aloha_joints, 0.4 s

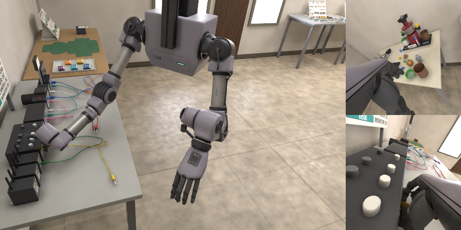R joints 36 4 36 -32 -94 149, 514 -443 32, 16 -25 -96, -80 -60 2, 1, tips 15 35 107, 22 56 109, 5 45 63, -12 43 56, -28 41 51. L joints 19 13 118 13 -99 6, 520 323 261, 0 0 -100, -100 0 0, 96, tips 15 12 123, 26 -106 124, 5 -106 125, -16 -106 122, -40 -102 103. Torso joints 587. Base. Camera 1006 509 897, -73 -37 -57, -49 87 6
[0.329, 0.228, 2.057, 0.219, -1.728, 0.107, 1.00, 0.015, 0.012, 0.123, 0.026, -0.106, 0.124, 0.005, -0.106, 0.125, -0.016, -0.106, 0.122, -0.040, -0.102, 0.103, 0.635, 0.078, 0.621, -0.560, -1.639, 2.607, 0.01, 0.015, 0.035, 0.107, 0.022, 0.056, 0.109, 0.005, 0.045, 0.063, -0.012, 0.043, 0.056, -0.028, 0.041, 0.051, 0.587, 0.000, 0.000, 0.000]

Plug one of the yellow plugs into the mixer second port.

[0.333, 0.224, 2.053, 0.216, -1.728, 0.105, 1.00, 0.015, 0.012, 0.123, 0.026, -0.105, 0.124, 0.005, -0.106, 0.125, -0.016, -0.106, 0.122, -0.040, -0.102, 0.103, 0.637, 0.080, 0.623, -0.562, -1.634, 2.605, 0.00, 0.021, 0.052, 0.098, 0.021, 0.040, 0.098, 0.005, 0.045, 0.063, -0.012, 0.043, 0.056, -0.028, 0.041, 0.051, 0.587, 0.000, 0.000, 0.000]
